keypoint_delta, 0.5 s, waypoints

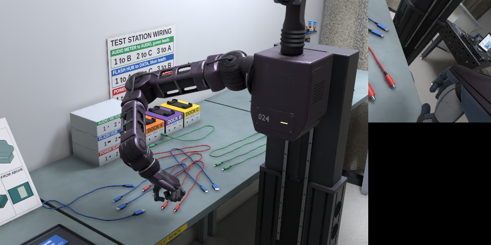R -40 722 1186, 0 100 1, 100 0 -4, 13, tips 14 21 90, 14 57 91, 6 36 62, -9 34 55, -18 33 50. Base. Camera 1642, 0 37 93, 100 -1 0

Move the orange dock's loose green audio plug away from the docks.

R490501597505498518484498529t500505499i501491501m500500501r500499500l501500500 B500500500
